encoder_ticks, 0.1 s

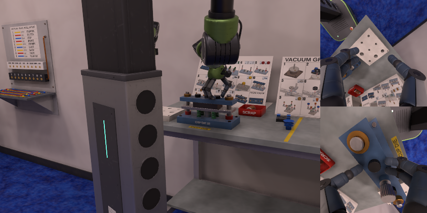R joints -50 7 87 -35 -74 -119, 428 99 116, 0 0 -100, -99 13 0, 43, tips 0 -30 129, 12 30 131, -12 30 131. L joints 36 -19 129 -16 -72 -157, 319 428 204, 0 0 -100, 51 86 0, 65, tips 0 42 145, 12 -40 146, -12 -41 146. Torso joints 835. Base. Camera -558 -728 387, 61 76 -23, 77 -63 -5
1479,2133,3041,1655,1208,696,43,0,-30,129,12,30,131,-12,30,131,2456,1831,3510,1871,1223,265,65,0,42,145,12,-40,146,-12,-41,146,835,0,0,2048

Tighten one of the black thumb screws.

1484,2124,3050,1675,1239,651,44,0,-31,129,12,30,131,-12,31,131,2457,1831,3510,1871,1223,265,66,0,42,145,12,-41,146,-12,-41,146,834,0,0,2048
